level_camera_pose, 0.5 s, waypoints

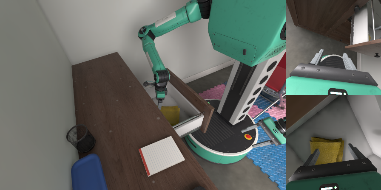R 21 668 624, -15 99 -4, -4 3 100, 98. L 440 662 333, -67 74 8, -36 -42 83, 66. Camera 1342, -8 68 73, 99 12 0
R505667406485599496496503600098 L610666333433574508464458583066

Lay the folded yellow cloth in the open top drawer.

R509658408502600499476501597098 L610666333433574508464459583066
